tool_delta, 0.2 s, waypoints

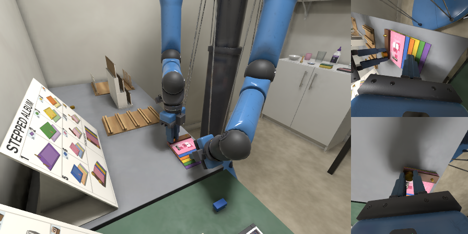R -3 416 558, 0 100 0, 62 0 78, 21. L 75 436 478, -35 71 61, 35 70 -62, 0. Base. Camera 458, 1 50 87, 100 -2 0

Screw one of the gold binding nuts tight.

R501499499500500559487 L501504505499500500500 B500500500
